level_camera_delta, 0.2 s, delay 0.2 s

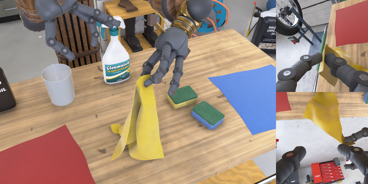R -135 364 538, 45 82 -34, 78 -19 60, 47, tips 0 -34 145, 23 101 130, 0 31 147, -23 100 131. L 25 428 492, -55 49 -67, -46 50 74, 0, tips 0 12 146, 23 -81 144, 0 -6 148, -23 -81 144. Camera 706, 0 69 72, 100 0 0

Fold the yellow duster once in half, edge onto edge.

R483508491521516482502t500499500i500501499m500501500r500502498 L512485515502510478501t500484493i500501500m500523488r500501500
